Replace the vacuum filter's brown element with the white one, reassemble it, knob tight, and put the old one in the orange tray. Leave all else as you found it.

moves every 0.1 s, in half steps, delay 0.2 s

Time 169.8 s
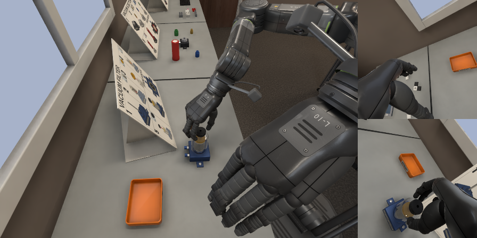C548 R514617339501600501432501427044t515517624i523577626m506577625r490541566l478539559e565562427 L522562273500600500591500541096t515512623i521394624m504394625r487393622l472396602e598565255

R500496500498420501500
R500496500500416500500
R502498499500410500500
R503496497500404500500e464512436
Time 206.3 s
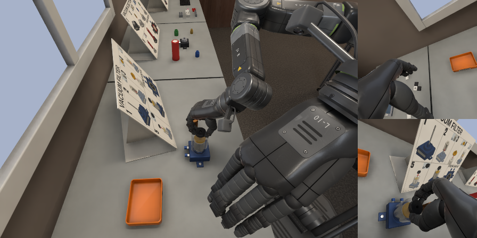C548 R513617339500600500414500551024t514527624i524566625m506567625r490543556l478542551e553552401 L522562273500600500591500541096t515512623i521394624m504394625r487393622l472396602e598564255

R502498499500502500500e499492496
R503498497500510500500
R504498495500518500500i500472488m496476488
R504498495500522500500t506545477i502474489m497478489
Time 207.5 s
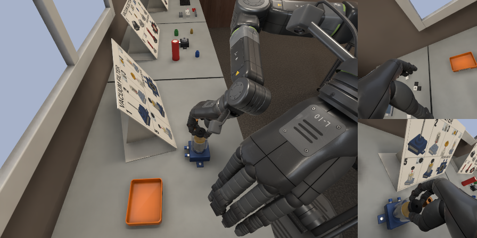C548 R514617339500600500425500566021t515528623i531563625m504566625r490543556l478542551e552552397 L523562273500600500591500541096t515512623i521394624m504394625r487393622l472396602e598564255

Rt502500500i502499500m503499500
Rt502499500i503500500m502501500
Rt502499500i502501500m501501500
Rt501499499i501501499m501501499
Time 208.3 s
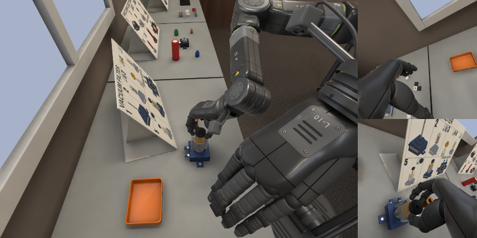C548 R513617339500600500424500565033t516523624i531569625m505572625r490543557l478541551e552552397 L522562273500600500591500541096t515512623i521394624m504394625r487393622l472396602e598564255

Ri496503500m501502500r500499507l500499503
R502498501500480500500t500500501i496501501m500496501l501498503
R504498501500442500500i497500500m500496500r500499504l501499503
R504496501500414500500i498500500e523490573 Le501500498
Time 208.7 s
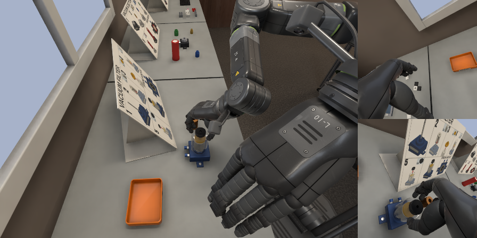C548 R513617339500600500418500557045t515517624i525577626m506578626r490541565l479539557e552552398 L522562273500600500591500541096t515512623i521394624m504394625r487393622l472396602e598564255

R506496502499404502500l500500502
R504496499499404502500
R504496501500404500500l500500501e536498574
R502496501500404500500
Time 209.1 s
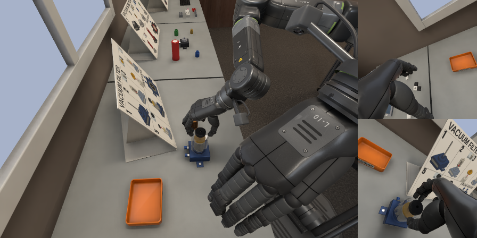C548 R514617339500600500400500493044t515517625i524576625m506577625r490540566l479538559e558551414 L522562273500600500591500541096t515512623i521394624m504394625r487393622l472396602e598564255

R504498499498406499500
R502496499498412499500e523492536 Le500498500
R502496501498422499500
R500496500498428501500
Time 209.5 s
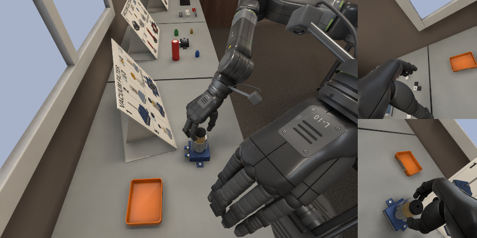C548 R514617339500600501425501434044t515517625i524576625m506577625r490540566l479539559e564551424 L522562273500600500591500541096t515512623i521394624m504394625r487393622l472396602e598564255

R500498500498430499500
R500496500500430500500
R500496500499430502500e488536484
R502498499499422502500e482552474
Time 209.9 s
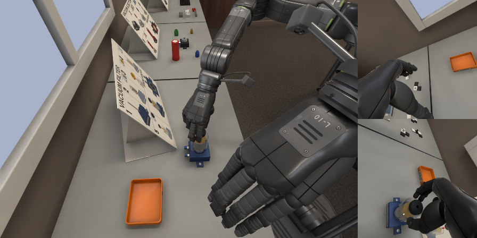C548 R513617340501600501461501408044t515517625i524576625m506577625r490540566l479539559e564552425 L522562273500600500591500541096t515512623i521394624m504394625r487393622l472396602e598564255

R502498499500412500500
R503496497498434499500
hold
hold
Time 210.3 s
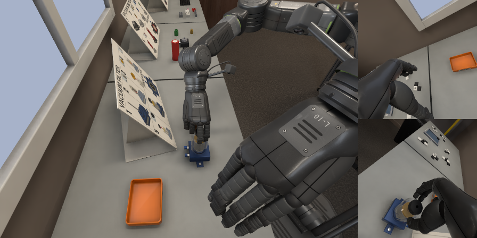C548 R513617339500600500515500401044t515517625i524576625m506577625r490540566l479539559e560560418 L522562273500600500591500541096t515512623i521394624m504394625r487393622l472396602e598564255

Rt500502500i500499500m500499500
Rt500505500i500495500m500496500
Rt500505500
R502498499t500505500i500495500m500496500
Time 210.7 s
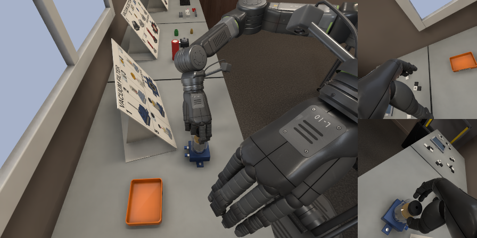C548 R514617339500600500515500401041t515519625i524575625m506575625r490540566l479539559e560560418 L523562273500600500591500541096t515512623i521394624m504394625r487393622l472396602e598564255

Rt500504500i500495500m500496500
Rt500504500i500495500m500496500
Rt499500500i500495500m500496500
R502496499500498500500t500499500i500501500m500496500
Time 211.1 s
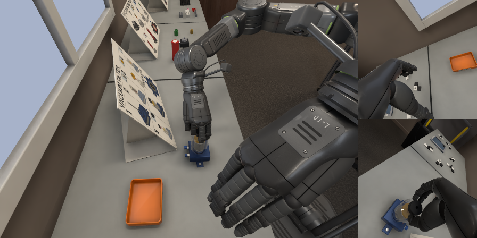C548 R513617339500600500515500401031t515523625i524568625m506570625r490540566l479539559e560560418 L522562273500600500591500541096t515512623i521394624m504394625r487393622l472396602e598564255

Ri500501500m500496501
Rt501513498i499494499m500497499
Rt502524493i499488497m500491496r500500497l501501498
hold
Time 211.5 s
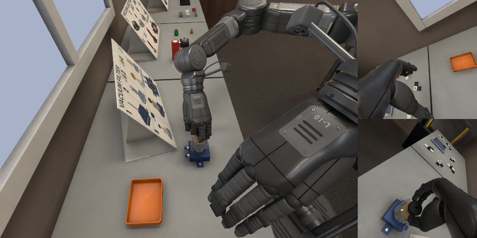C548 R513617339500600500516500401028t516524625i524567625m506567626r490540566l479539559e560560418 L522562273500600500591500541096t515512623i521394624m504394625r487393622l472396602e598564255

Rt502525492i498487496m499489495r500500497l501501497
Rt501526491i498486496m499488495r500500497
Rt501528490i498485495m499487494l500500498
Rm500487495r500500497l500500498
Rt502529489r500500497l500500498
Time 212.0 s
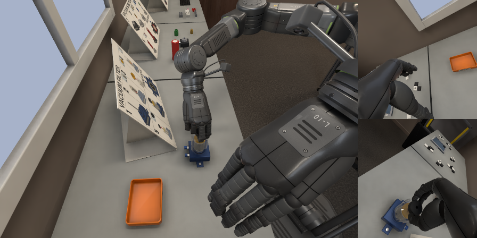C548 R513617339500600500516500401026t516526624i524566625m506567625r490540561l479540555e560560418 L522562273500600500591500541096t515512623i521394624m504394625r487393622l472396602e598564255

R502498499499502502500l500501498
R502498499499512502500t502532488i497483495m499485494r500501498l500501498
R502498499500524500500t502533487i497483494l500501498
R502496499500532500500r499501498
R502498499500536500500r499501499l500501499
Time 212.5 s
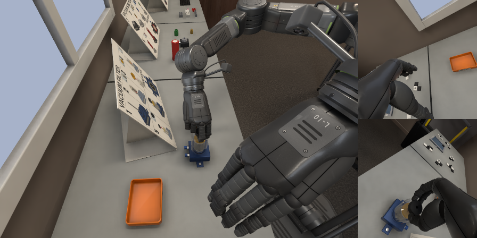C548 R514617339500600500510500401025t515526624i524566625m506567625r491541558l479541553e561560420 L522562273500600500591500541096t515512623i521394624m504394625r487393622l472396602e598564255

R502498499500536500500
R501496498500534500500
R501496498500524500500t506534487r500502499
hold
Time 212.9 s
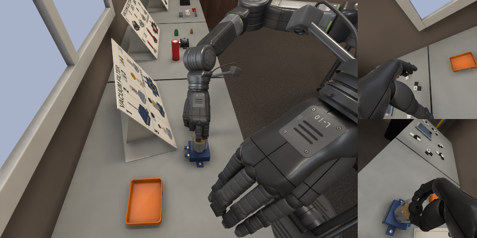C548 R514617339500600500482500402025t513526624i524565625m506567625r490542557l478542551e563558423 L522562273500600500591500541096t515512623i521394624m504394625r487393622l472396602e598564255

hold
R502498499499514502500
R502498499499528502500
R502498501500534500500
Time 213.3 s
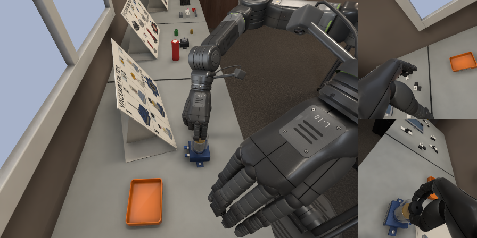C548 R514617339500600499474500403025t514526624i524565625m506567625r490543556l478542551e564558425 L522562273500600500591500541096t515512623i521394624m504394625r487393622l472396602e598564255

R502498501500536500500e503484505
R502498501502536501500
R502498501500534500500t507534487
R502498501500522500500
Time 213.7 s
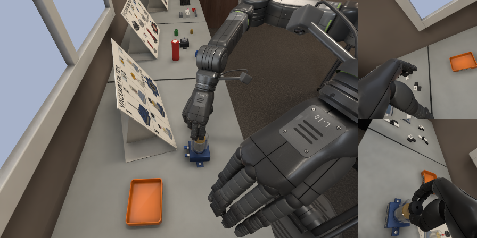C548 R514617339500600499454499411025t513526624i524565625m506567625r490543556l478542551e565555426 L522562273500600500591500541096t515512623i521394624m504394625r487393622l472396602e598565255

hold
hold
Rt509534486
R502498501500504500500
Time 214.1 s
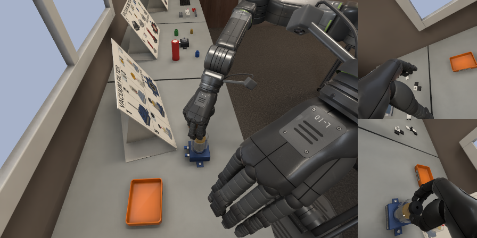C548 R514617339500600500443499418025t513526624i524565625m506568625r490543556l478542551e565555426 L522562273500600500591500541096t515512623i521394624m504394625r487393622l472396602e598564255

R502498501500514500500
R502498501500524500500
R502498499500520500500
hold
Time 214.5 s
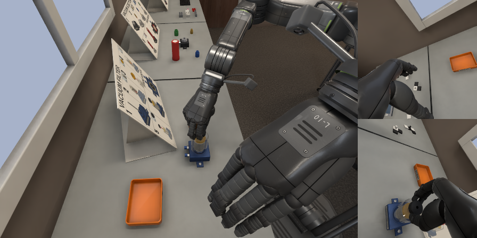C548 R514617339500600499438499422025t514527624i524566625m506568625r490543556l478542551e565555427 L522562273500600500591500541096t515512623i521394624m504394625r487393622l472396602e598564255

hold
hold
R502498501502514501500
R502498501502526501500
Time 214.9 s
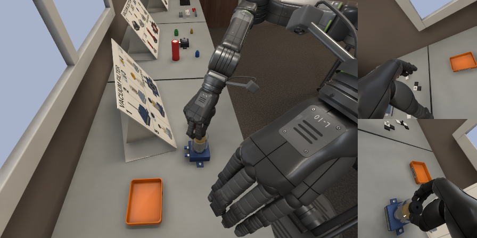C548 R514617339500600499433499425025t514527624i524566625m506568625r490543556l478542551e565555427 L522562273500600500591500541096t515512623i521394624m504394625r487393622l472396602e598564255

R502498501500522500500
Rt509533486i497482494
hold
hold
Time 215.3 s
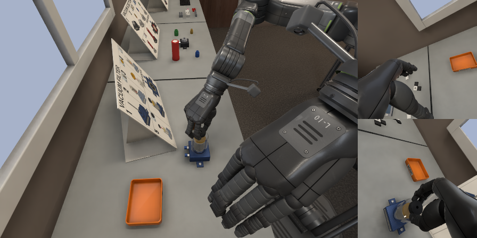C548 R514617339500600499425499434025t513527624i524566625m506568625r490543556l478542551e565555426 L522562273500600500591500541096t515512623i521394624m504394625r487393622l472396602e598564255

R502496499502518501500
R502496499502536501500
R502496499500544500500t510532487
R502496499500544500500
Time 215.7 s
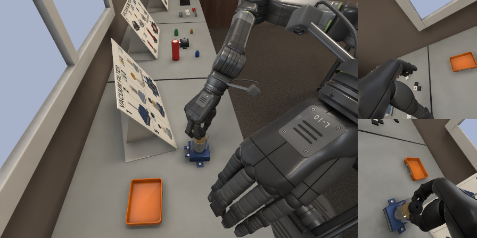C548 R514617339500600500420500440024t513527624i525565625m506568625r490543556l478542551e564555425 L522562273500600500591500541096t515512623i521394624m504394625r487393622l472396602e598564255

R502496499500544500500
R502496499500542500500e486494477
R502496499500528500500t512533486m500483493
hold
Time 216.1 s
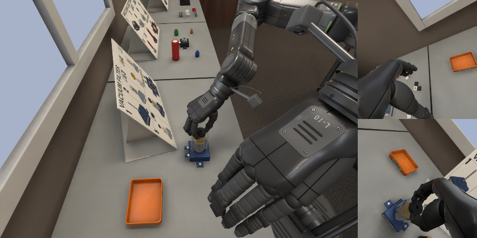C548 R514617339500600500404500471024t512527624i525565625m506568625r490543556l478542551e561555421 L522562273500600500591500541096t515512623i521394624m504394625r487393622l472396602e598564255

hold
hold
R502496501500518500500t514533486i495482493
R502496501500530500500
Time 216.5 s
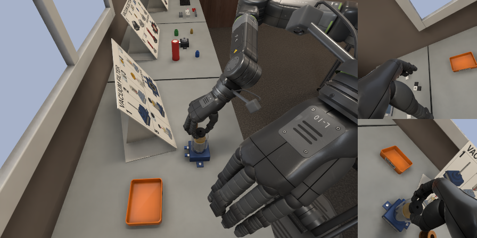C548 R514617339500600500403500475024t512527624i525564625m506568625r490543556l478542551e561555420 L522562273500600500591500541096t515512623i521394624m504394625r487393622l472396602e598564255

R502496501502524501500
hold
hold
R503496503500504500500
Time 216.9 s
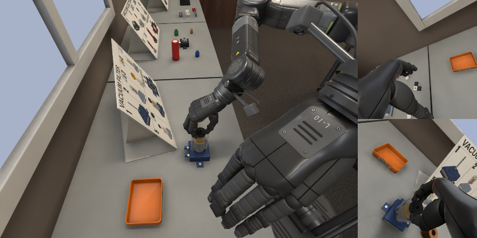C548 R514617338500600500401500488024t513527624i524565625m506568625r490543556l478542551e559555418 L522562273500600500591500541096t515512623i521394624m504394625r487393622l472396602e598564255

Rt515533486
hold
R501496502500504500500t514536484i497481493m499481492
R504496501500516500500t513539482i497479492m499480491
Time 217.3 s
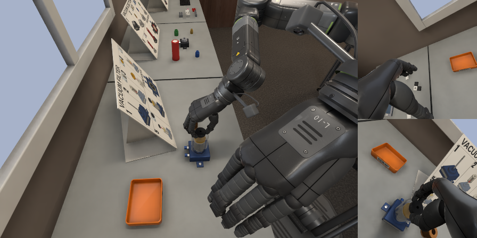C548 R514617339500600500401500488025t515527624i524565625m506568625r490543556l478542551e559555418 L522562273500600500591500541096t515512623i521394624m504394625r487393622l472396602e598564255

R504496501500528500500t513539481
R502496501500534500500i495479491
R502496501500536500500
R503496505502536499500t505535483m499479490
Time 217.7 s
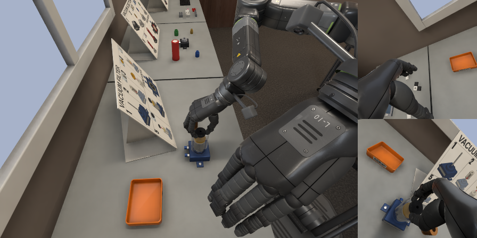C548 R514617339500600499400500500024t515528624i526564625m506569625r490543556l478542551e558555414 L522562273500600500591500541096t515512623i521394624m504394625r487393622l472396602e598564255

R508496508502532499500t492518491i499486494m500482492
R517494507502520501500t491508497i499484494m499482492
Ri499484495
Rt491509496i498483494m499481492
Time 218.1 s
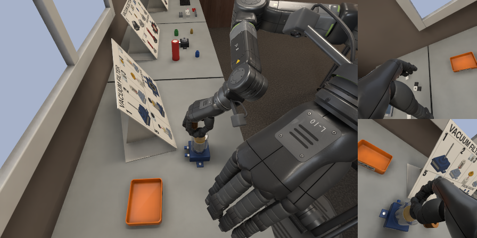C548 R512617338499600499403499523000t529556613i522559623m506564624r490543556l478542551e555556410 L522562273500600500591500541096t515512623i521394624m504394625r487393622l472396602e598564255

Rm500480491
R514498508501502496500t492510495i498482492
hold
Rt491503499i500485494m501484492r500501498l500501498
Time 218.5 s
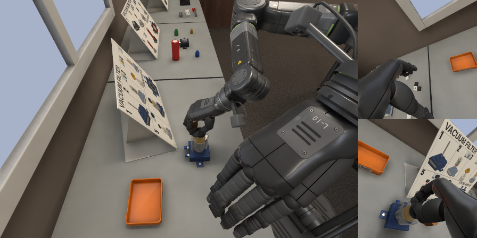C548 R512617338498600499403499523000t529556614i521559625m505564625r490543556l478542551e555556409 L522562273500600500591500541096t515512623i521394624m504394625r487393622l472396602e598564255

R506496502500500500500t490496503i501489496m501488495
Rt488489506i501493498m500492497r500501498
Rt487484507i500498500m499497499r499501498l500501498
Rt487480507i500501501m500500499r499500500l500500499
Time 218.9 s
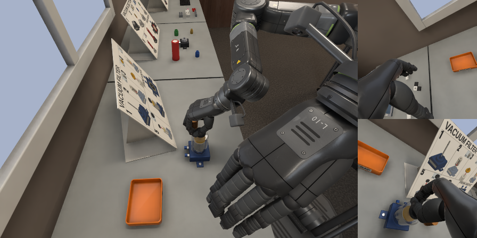C548 R511617338499600498403499524000t529554616i523559625m506562625r490544554l478543549e556556410 L522562274500600500591500541096t515512623i521394624m504394625r487393622l472396602e598564255

R511498499t487480507m501500500r500499502l501498502
R513498499501502498500t489491505i500494499m500494499r500498505l501497505
R514498502501512498500t492505498i498486495m499487495
R514498502501522498500t494518491i497479491m499481491r500500502l501500502
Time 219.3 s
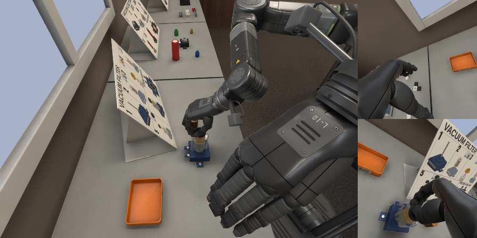C548 R510616338498600498403499525000t526551616i523560626m507562625r490543555l478542550e555556409 L522562273500600500591500541096t515512623i521394624m504394625r487393622l472396602e598564255

R515500500501518498500t494518490r500501499l500501499
Rt494518489i498480491m498481490r500501498
Rt495519489i498479491m495481491
R515498498
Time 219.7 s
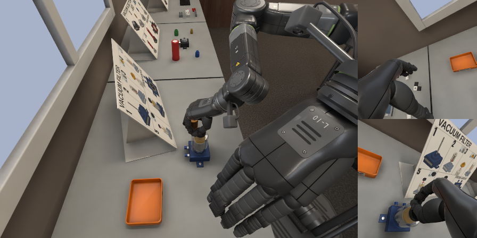C548 R510616338498600498407499536000t526553617i522558625m510560624r490543558l478541552e554556406 L522562273500600500591500541096t515512623i521394624m504394625r487393622l472396602e598564255

Rt494519489m494481491r500500499
R514492495502496499500t493518490i491479491l501500499
R514486495502494499500
R514480495501492498500i490480492
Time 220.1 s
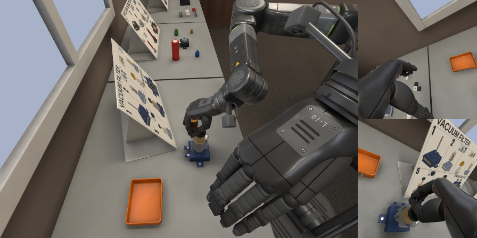C548 R510616338498600499407499536000t527553618i530558626m511559625r490543556l478541551e554556406 L522562273500600500591500541096t515512623i521394624m504394625r487393622l472396602e598564255

R512478495501492498500t496516491m494481490
R512482495501488498500t494504498i494488495m495488494r500499502l500499501
R514492495501482498500t492480505i498504499m496507499r500499504l501499503
R514494495501478498500t491464506i500516499m497518499r500499506l501498507
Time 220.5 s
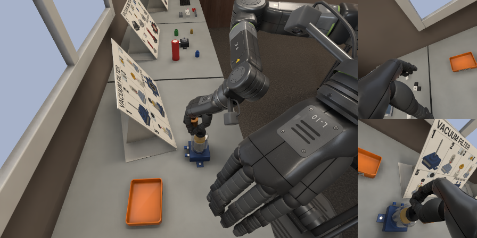C548 R511613339499600500405499531000t524553618i525559627m510558626r490542556l478541551e555555407 L522562273500600500591500541096t515512623i521394624m504394625r487393622l472396602e598564255

R513496499501478498500t493465506i499519500m498521501r500499504l500499505
R506498500500480500500i499515500m499514501
R502498501500480500500r500500502l500500502
R504498499500480500500m500501500r500500502e508492517
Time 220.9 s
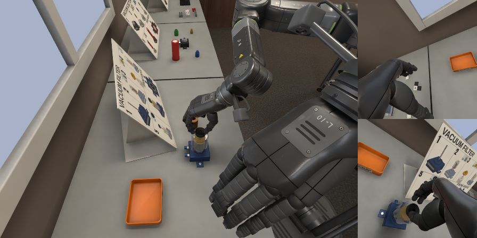C548 R513613338500600500402500518040t515520624i524575626m506576625r490541562l479539557e556555411 L523562273500600500591500541096t515512623i521394624m504394625r487393622l472396602e598564255

R506498500500480500500r500500502
R506496500500480500500r500500502l500500502
R506498500500480500500
R506496500500482500500
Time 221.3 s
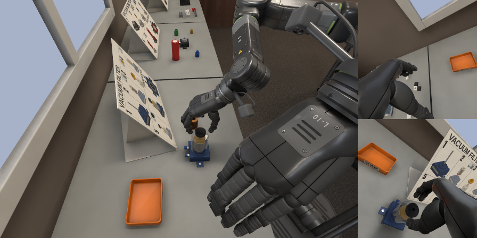C548 R513613338500600500400500501048t515515625i523578626m506578626r490541564l478539559e558554415 L522562273500600500591500541096t515512623i521394624m504394625r487393622l472396602e598564255

R508498500500480500500r500499501
R508496502500480500500
R506498502500480500500
R506496500500482500500
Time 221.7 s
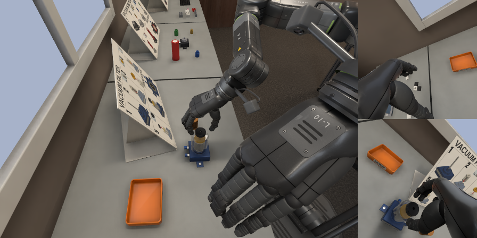C548 R514613339500600500401500489048t515515625i523578626m506578626r490540566l478539560e560554418 L522562273500600500591500541096t515512623i521394624m504394625r487393622l472396602e598564255

R506498500500482500500
R504500499500488500500
R504506499
R502510499
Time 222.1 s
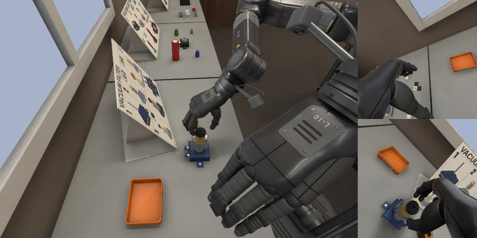C548 R515613339500600500403500476048t515515625i523578626m506578626r490540566l478539560e561555421 L522562273500600500591500541096t515512623i521394624m504394625r487393622l472396602e598564255

R502510499
R502508499
R502510499
R502512501
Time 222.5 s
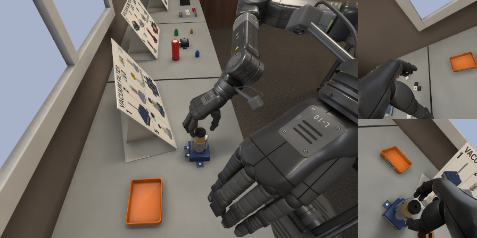C548 R515615339500600500403500475048t515515625i523578626m506578626r490540566l478539560e561556421 L522562273500600500591500541096t515512623i521394624m504394625r487393622l472396602e598564255

R502510501
R502504501
hold
hold
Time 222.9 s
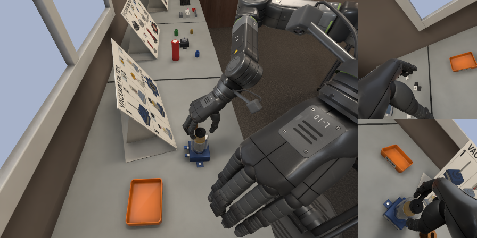C548 R515618339500600500403500475048t515515625i523578626m506578626r490540566l478539560e561557421 L522562273500600500591500541096t515512623i521394624m504394625r487393622l472396602e598564255

R498496499t500501500m500499500
R493494502t500507499i500497500m500497499r500500499l501500499
R494494500t500503500m500497500r500501500l501500500
Rt500505500i500495500m500495500r500501500
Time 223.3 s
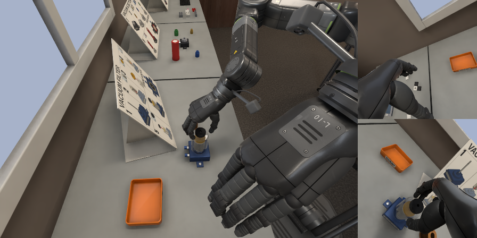C548 R513617340500600500403500475043t515519624i523577626m506576625r490540566l479539560e561557421 L522562273500600500591500541096t515512623i521394624m504394625r487393622l472396602e598564255

Rt500504500i500495500m500495500r500500501
R504496499500502500500i500495500m500495500
Rt500504500i500495500m500495500
Rt500504500i500495500m500495500
